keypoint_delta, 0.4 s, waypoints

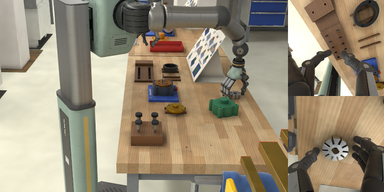R 470 784 1789, -1 100 -1, -93 -1 -36, 79, tips 0 -49 145, 23 48 147, 0 47 147, -23 48 147. L 40 624 2117, -9 100 3, 86 10 -50, 20, tips 0 20 145, 23 -102 129, 0 -18 147, -23 -102 129. Base. Camera 806, 1 41 91, 100 -1 0

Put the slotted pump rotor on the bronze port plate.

R501500500491500496509500503t500504500i500495500m500496500r500495500 L500500500504501498496500502t500499500i500500500m500499500r500500500 B500500500
